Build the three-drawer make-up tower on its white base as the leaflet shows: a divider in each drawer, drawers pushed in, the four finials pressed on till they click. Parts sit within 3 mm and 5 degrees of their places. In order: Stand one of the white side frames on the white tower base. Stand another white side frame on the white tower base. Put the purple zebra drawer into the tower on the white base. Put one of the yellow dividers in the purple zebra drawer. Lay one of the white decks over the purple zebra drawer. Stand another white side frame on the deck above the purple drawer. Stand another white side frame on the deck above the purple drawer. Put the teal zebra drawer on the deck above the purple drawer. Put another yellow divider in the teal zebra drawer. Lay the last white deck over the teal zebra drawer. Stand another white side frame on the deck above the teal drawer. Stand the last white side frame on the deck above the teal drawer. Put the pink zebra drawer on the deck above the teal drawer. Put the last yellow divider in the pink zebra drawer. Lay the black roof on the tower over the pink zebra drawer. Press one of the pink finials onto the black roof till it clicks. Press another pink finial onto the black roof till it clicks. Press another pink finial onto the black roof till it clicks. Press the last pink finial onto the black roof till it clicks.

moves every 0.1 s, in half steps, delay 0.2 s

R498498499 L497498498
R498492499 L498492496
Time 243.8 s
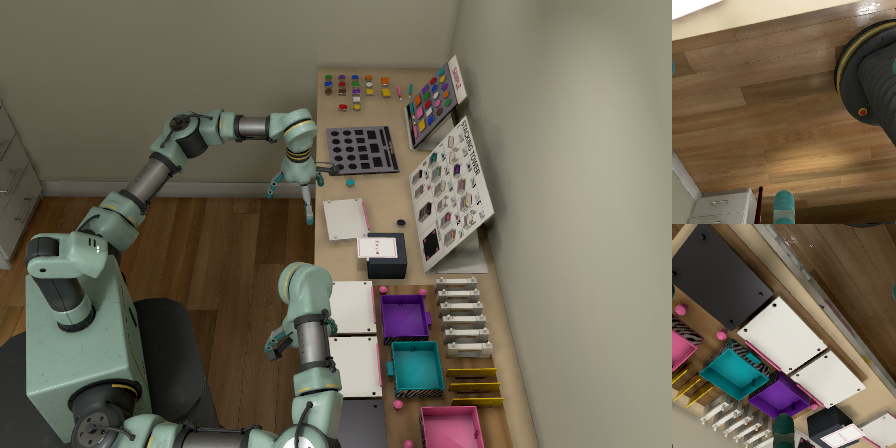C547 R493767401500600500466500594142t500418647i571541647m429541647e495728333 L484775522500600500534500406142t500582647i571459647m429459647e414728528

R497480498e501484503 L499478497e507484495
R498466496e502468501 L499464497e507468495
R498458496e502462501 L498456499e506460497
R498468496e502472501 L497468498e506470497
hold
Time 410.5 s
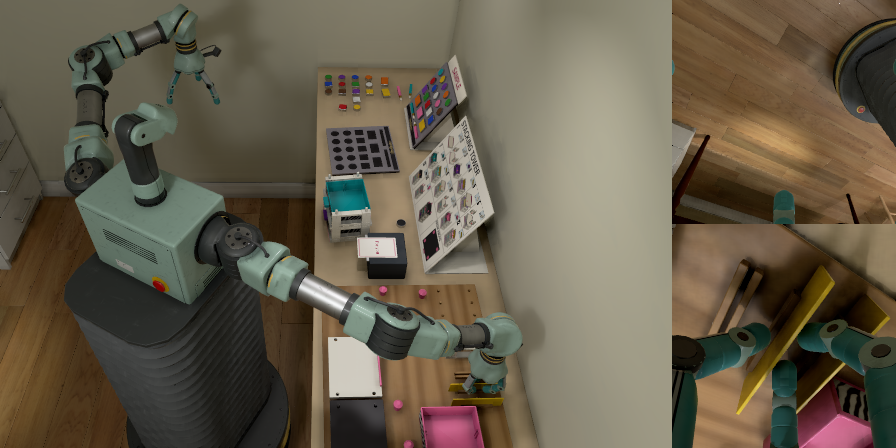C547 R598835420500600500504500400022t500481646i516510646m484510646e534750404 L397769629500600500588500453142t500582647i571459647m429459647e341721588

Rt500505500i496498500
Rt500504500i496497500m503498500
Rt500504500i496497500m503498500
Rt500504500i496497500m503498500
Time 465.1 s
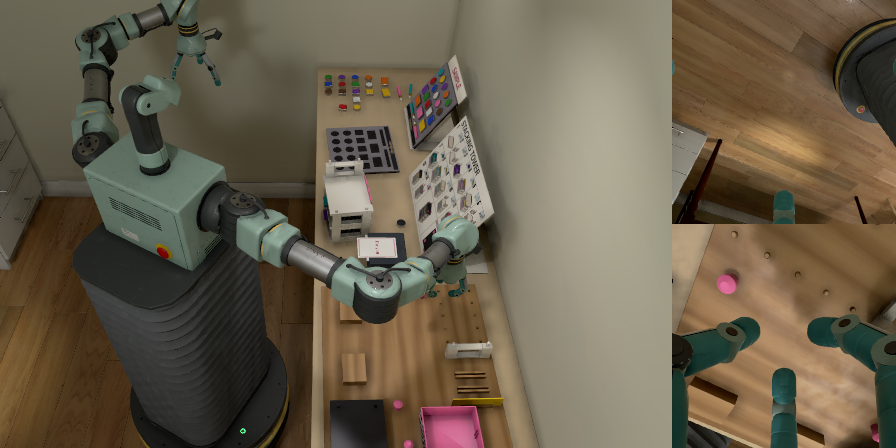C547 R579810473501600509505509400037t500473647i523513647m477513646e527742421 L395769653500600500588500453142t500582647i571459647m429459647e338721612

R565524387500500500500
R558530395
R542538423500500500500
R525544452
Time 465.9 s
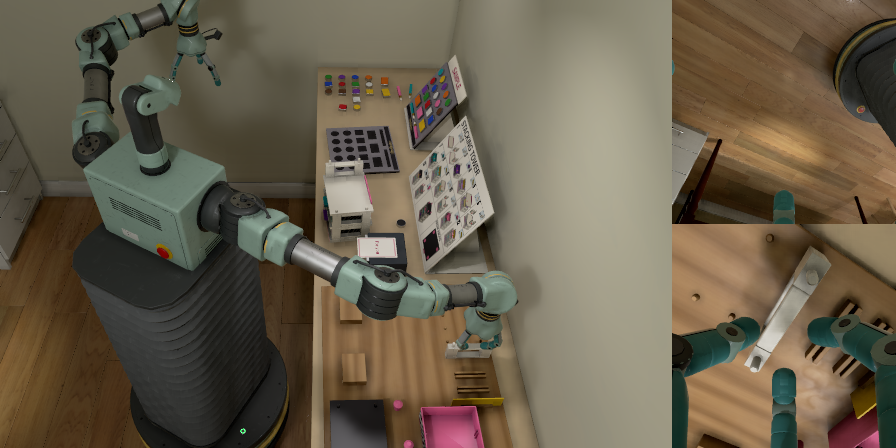C547 R596822444499600509504509400037t500473647i523513647m477513646e529744424 L395769653500600500588500453142t500582647i571459647m429459647e338721612

hold
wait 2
R497496501
R495496501
hold
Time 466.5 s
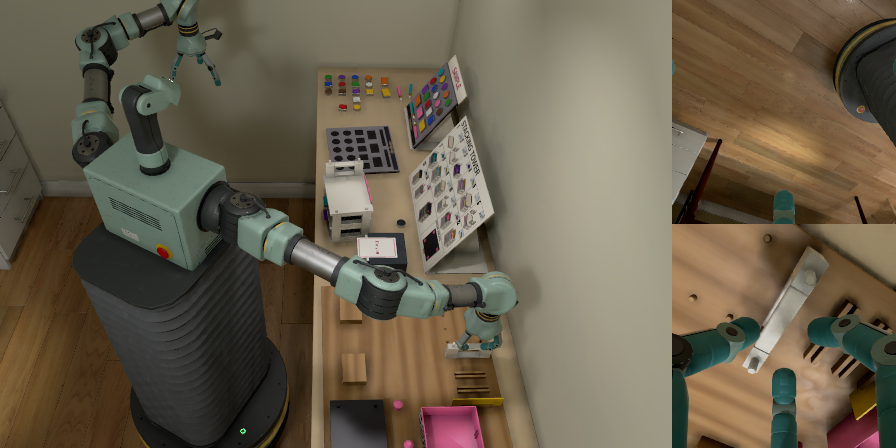C547 R596822444500600509504509400037t500473647i523513647m477513646e529745424 L395769653500600500588500453142t500582647i571459647m429459647e338721612

hold
hold
R498512499
R498528499500502500500
R499534502
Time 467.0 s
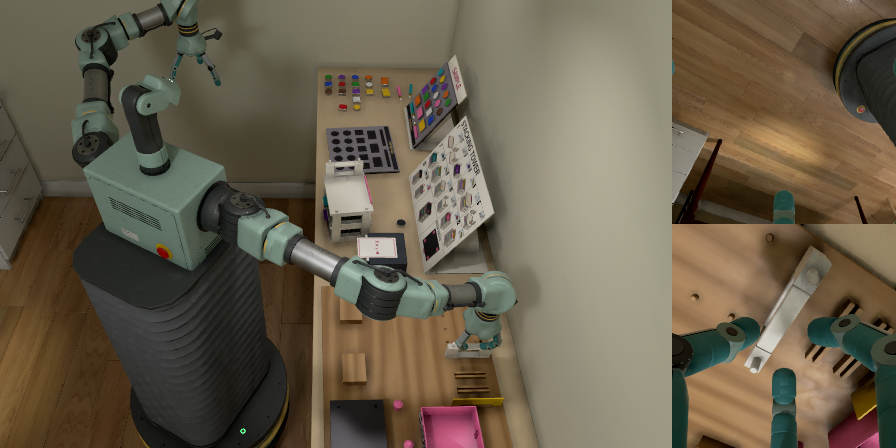C547 R596822444500600509504509400037t500473647i523513647m477513646e529744424 L395769653500600500588500453142t500582647i571459647m429459647e338721612

R499532502
R498526499
R497524498
R497514498
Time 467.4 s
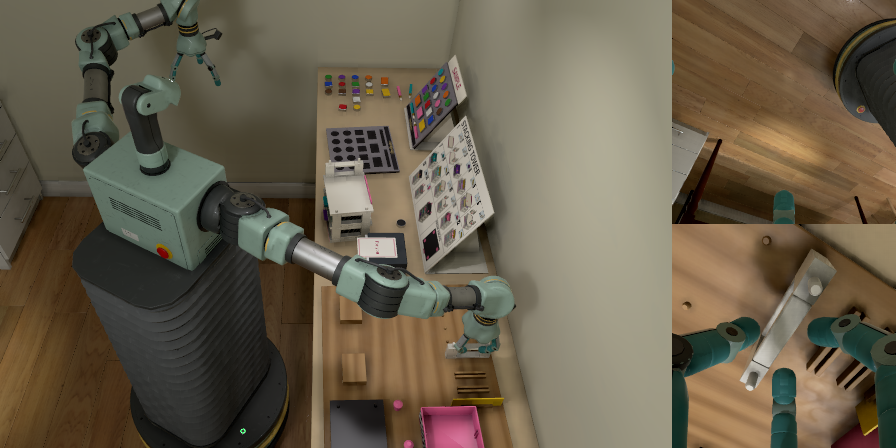C547 R596827445499600509503509400037t500473647i523513647m477513646e531746426 L395769653500600500588500453142t500582647i571459647m429459647e338721612

hold
hold
hold
Rt500506500i496498500m503498501
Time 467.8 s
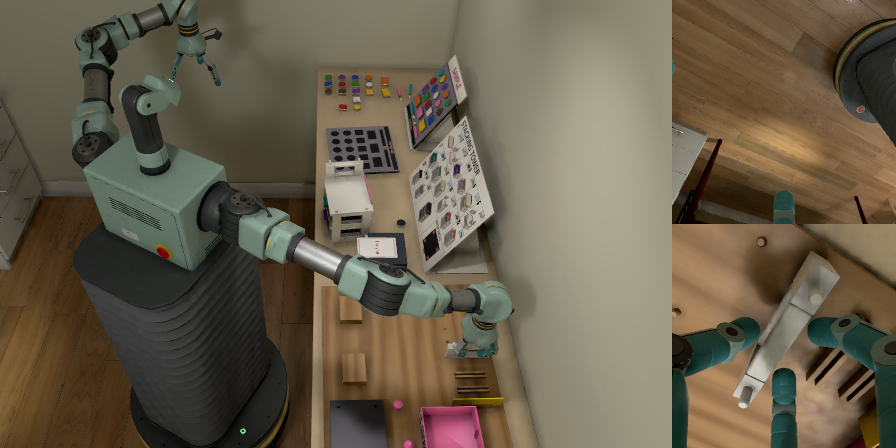C547 R596831444500600509503509400037t500473647i523513647m477513646e531746427 L395769653500600500588500453142t500582647i571459647m429459647e338721612

hold
Rt500506500i496497500m504498500
Rt500506500i496497500m505497500
Rt500506500i496497500m505497500
Rt500501500i495497500
